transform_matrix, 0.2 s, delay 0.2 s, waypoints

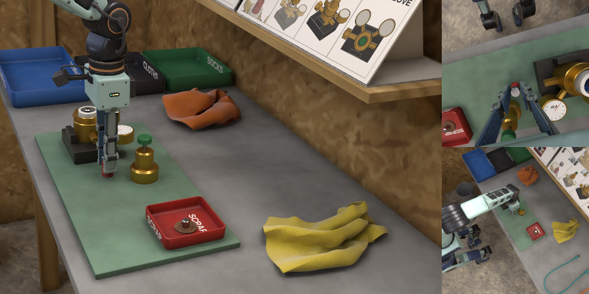R 535 -55 50, -1 0 -100, 1 100 0, 26. Camera 229 -1071 609, 43 79 -44, 89 -45 7
matrix: -1.000 0.014 -0.009 0.535 0.014 1.000 0.003 -0.055 0.009 0.003 -1.000 0.050; gripper: 0.026

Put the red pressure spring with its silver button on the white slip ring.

matrix: -1.000 0.009 -0.007 0.535 0.009 1.000 0.003 -0.055 0.007 0.003 -1.000 0.050; gripper: 0.016
